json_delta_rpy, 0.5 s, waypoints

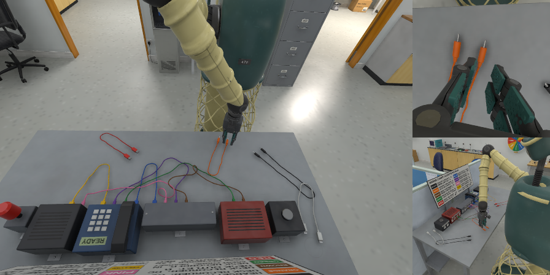R 438 -58 885, 0 0 -100, 31 95 0, 26. Base. Camera 1024 -234 1593, -64 7 -77, 3 100 6

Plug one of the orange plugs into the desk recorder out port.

{"arm": {"position": {"x": -7.0, "y": -2.5, "z": -46.5}, "rotation": {"roll": 0.0, "pitch": 0.0, "yaw": 3.2}}}
